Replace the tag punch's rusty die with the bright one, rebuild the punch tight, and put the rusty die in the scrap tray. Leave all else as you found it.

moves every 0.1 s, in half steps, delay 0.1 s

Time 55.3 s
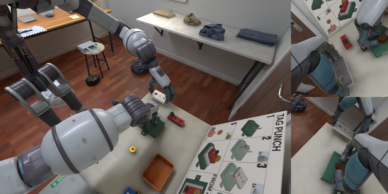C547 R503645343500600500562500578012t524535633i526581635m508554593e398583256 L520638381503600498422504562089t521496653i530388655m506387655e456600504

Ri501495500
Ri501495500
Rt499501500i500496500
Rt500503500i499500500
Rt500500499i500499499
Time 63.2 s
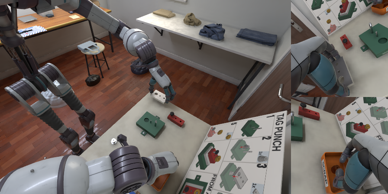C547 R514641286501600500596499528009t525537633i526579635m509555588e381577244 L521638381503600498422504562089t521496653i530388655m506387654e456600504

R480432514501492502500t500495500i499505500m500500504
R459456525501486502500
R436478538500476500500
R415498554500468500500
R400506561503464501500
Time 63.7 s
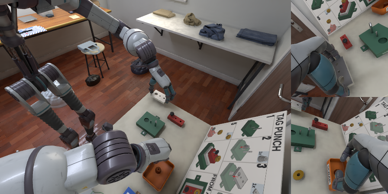C547 R504629292501600499591500541016t524532633i526584635m509554592e376571239 L521638381503600498422504562089t521496653i530388655m506387654e456600504

R394506566503464501500e445490481
R394506566501462502500m500500501e450488481
R397506564501462502500e455490488
R400508561502464504500e458494490
R413518550502468504500e464498494
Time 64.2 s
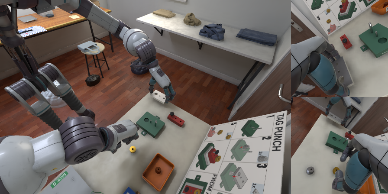C547 R477630309501600499573500568017t525532633i526584635m509554593e362569235 L521638381503600498422504562089t521496653i530388655m506387654e456600504

R435542536502476504500e476510500
R463550521503486501500
R483548510
R496532502501498502500
R500514500
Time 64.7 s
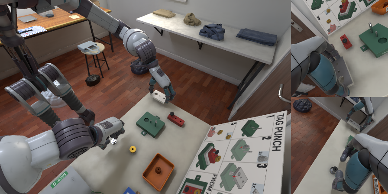C547 R465640316501600500562499578017t525532633i526584635m509554593e356571235 L521638381503600498422504562089t521496653i530388655m506387654e456600504

hold
R500500500
hold
R501510502
R502528504
R501540506
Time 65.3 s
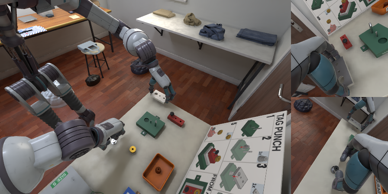C547 R465641316500600500562500578017t525532633i526584635m509554593e356572235 L520638381503600498422504562089t521496653i530388655m506387654e456600504

R500536504
R499522503
R500510500
hold
hold
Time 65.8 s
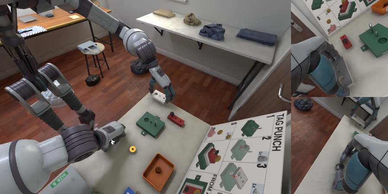C547 R466649317500600500562500578017t525532633i526584635m509554593e357575237 L521638381503600498422504562089t521496653i530388655m506387654e456600504

Rt499503500i500497500
Rt500505500i501495500
hold
Ri500495500
Ri500496500
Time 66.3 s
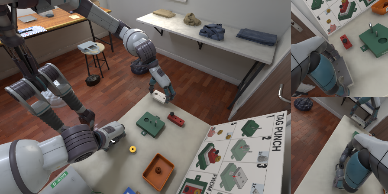C547 R466649317500600500562500578010t524537633i526579635m509554593e357575237 L521638381503600498422504562089t521496653i530388655m506387654e456600504

Rt500501500i501496500
Rt500502500i501495500
Rt500503500
Rt500499500i499500500 Lt502479500i500514501m499506500
Rt500502499i500499499m500500499
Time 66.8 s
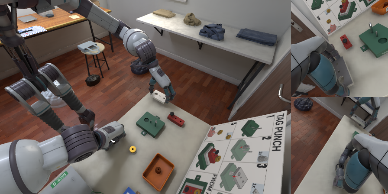C547 R466649317500600500562500578005t524538633i527573635m509554593e357575237 L521638381503600498422504562089t521496653i530388655m506387654e456600504

Rt500505498i500496498m500499496
Rt500507497i501494497
Rt501506498m500500496
Rt501507498i501493497m500500496
Rm500500496
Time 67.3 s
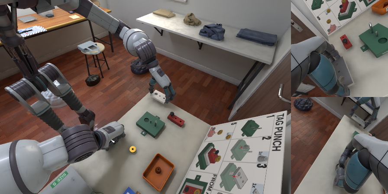C547 R466649317500600500562500578003t524540632i527573635m509554588e357575237 L521638381503600498422504562089t522496653i530388655m505387654e456600504

Ri501494498m500500496
R500490500m500500496
R500474500
R502464499m500500496 Lt500479500
R500464500
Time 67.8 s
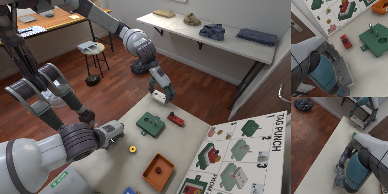C547 R466645317500600500562500578003t524540633i527573635m509554582e357575237 L521638381503600498422504562089t522496653i530388655m505387654e456600504

R500474500
R500488500m500502499
hold
R500500500
hold
R500486500
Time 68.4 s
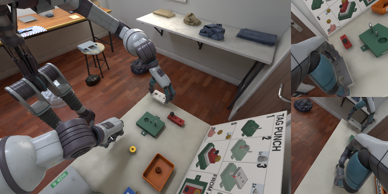C547 R466641317500600500562500578004t524540633i527573635m509556579e357573236 L521638381503600498422504562089t521496653i530388655m505387654e456600504

R501462502
R511438510e518476492
R531426525
R560440545
R589466565
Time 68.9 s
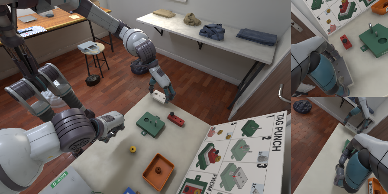C547 R468630319500600500562500578004t524540633i527572635m509556579e361569235 L520638381503600498422504562089t521496653i530388655m505387654e456600504

R608490578
R616498586e633524561
R606506579e618518561
R586516564e589518556
R557538542e553524544
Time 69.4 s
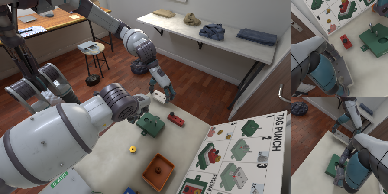C547 R495626338499600500562501578004t524540633i527572635m509556579e392575247 L521638381503600498422504562089t521496653i530388655m505387654e456600504

R527560521
R507570506
R499558498
R499534498
hold
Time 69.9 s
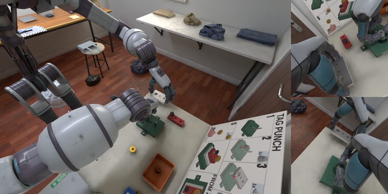C547 R503640344499600500562500578004t524540633i527572635m509556579e398582255 L520638381503600498422504562089t521496653i530388655m505387654e456600504

R498506501
hold
hold
hold
hold
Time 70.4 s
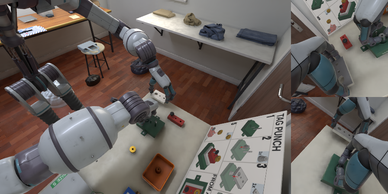C547 R503642344500600500562500578004t524540633i527572635m509556579e397583255 L521638381503600498422504562089t521496653i530388655m505387654e456600504

R501498497504500500500
R503498497507500501500
R501504497507500501500
R500508500503500501500
R498512501
R500510500
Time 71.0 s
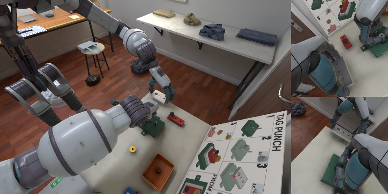C547 R503642343499600504562497578004t524540633i527572635m509556579e396584255 L521638381503600498422504562089t521496653i530388655m505387654e456600504

R499512498
R499510498
R498506501
hold
hold
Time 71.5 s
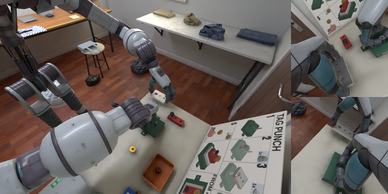C547 R503645343499600504562497578004t524540633i527572635m509556579e396585256 L521638381503600498422504562089t521496653i530388655m505387654e456600504

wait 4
R500502500t502504499i501495498
Rt500501499i500498499
Rt500499500i500501500
hold
Ri500501500
Rt500499500i500501500
Rt500497500i499503500
Rt500492501i498510500m500499504
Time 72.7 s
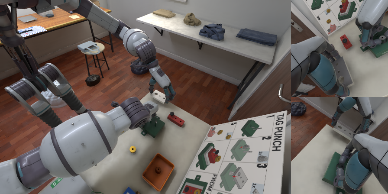C547 R503645344499600504562497578006t524538633i527574635m509556579e396585256 L520638381503600498422504562089t521496653i530388655m505387654e456600504

Rt500488501i498514500m500500507
Rt500489501i498513500m500500507
Rt501492500i499508500m500500507
Rt501498500i500502500m500499507
Lm501507500
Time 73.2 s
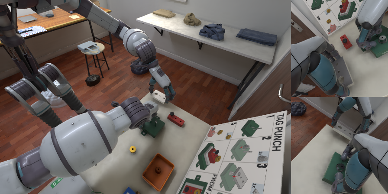C547 R503645344499600504562498578026t524526633i525590635m509555588e396585256 L520638381503600498422504562089t521496653i530388655m505387654e456600504

Rt500504500i500496500m500499501
Rt500506499i501494499m500500496
Rt500507499i501494499
R503498501t501506499i501495499m500500496 L500494500
R502482499t500505499i500496499m500500496 L500474500
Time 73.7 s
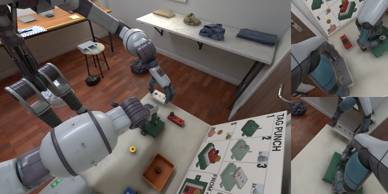C547 R503645343499600504562498578018t524531632i526584634m509555589e396585256 L520638381503600498422504562089t521496653i530388655m506387655e456600504

R500464500t500504500i500496500m500500496 L500452496
R500438500t499497502i499504502m500500507e509470485 L493434479
R498422496m500500507e510462482 L482432455
R494422476500506500500m500500506e495460474 L472450418502500499500
R481438454498512501500 L465474389
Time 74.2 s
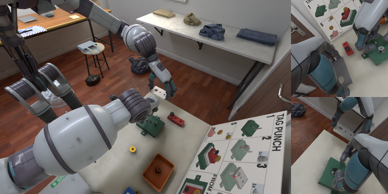C547 R503633343499600504562497578016t524533633i525584635m509554591e398579253 L519626376503600497422504562089t521496653i530388655m506387655e461599500

R468468424498522501500t500499500 L458492372504500500500
R459486400498530501500 L460494373
R452500390498532501500 L463500389
R453500392498532501500 L469508411501502497500
R455498402497530499500 L480522446e502514451
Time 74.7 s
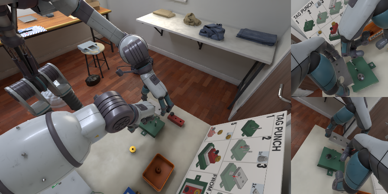C547 R494625323500600502577499564018t524531633i525585635m509554593e381573242 L509623347503600500421503562089t521496653i530388655m506387655e468610470

R459498415497528499500e422474467 L490530474e496508482
R469500435498520501500 L499522494
R481498454498514501500 L500508500
R491500475
R497502493
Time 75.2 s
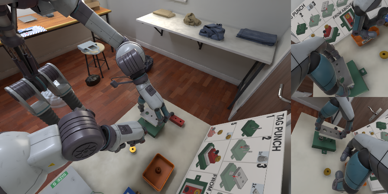C547 R485624303500600501589499546018t524531633i525585635m509554593e363568235 L507627339504600500422503562089t521496653i530388655m506387655e467612463

hold
hold
R500500500 Lt502480500i499514500
hold
L500498500501498502500
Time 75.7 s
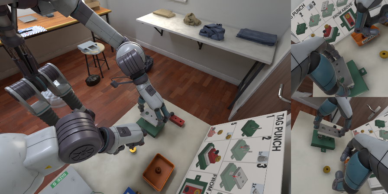C547 R485625302500600500589500545018t524531633i525585635m509554593e362568235 L507627339504600500422504562089t521496653i530388655m506387655e467612463

L500498500501496502500
L501500502499496503500
L501504502
L501508502
L500510500
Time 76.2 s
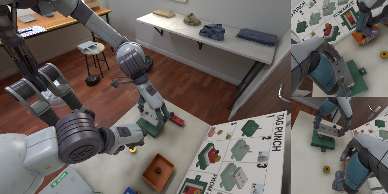C547 R485625302500600500589500545018t524531633i525585635m509554593e362568235 L507628339503600500421502561089t522496653i530388655m506387655e467612463

L500510500
L502510499
L502510499
L500510500
L500510500
